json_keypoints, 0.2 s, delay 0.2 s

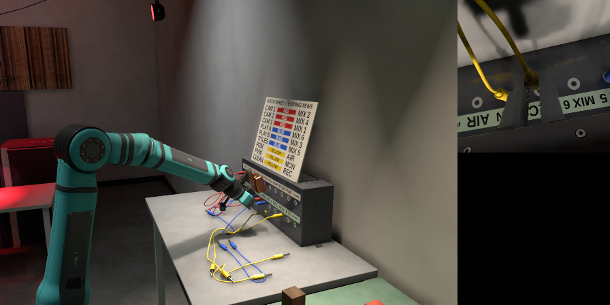R 722 407 78, 71 14 -69, -19 98 0, 13. Camera 390 -941 604, 15 97 -20, 99 -15 -1
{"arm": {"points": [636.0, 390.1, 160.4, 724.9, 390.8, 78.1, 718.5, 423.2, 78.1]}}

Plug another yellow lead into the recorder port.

{"arm": {"points": [656.8, 394.7, 160.8, 745.0, 401.7, 79.2, 741.1, 421.5, 79.2]}}
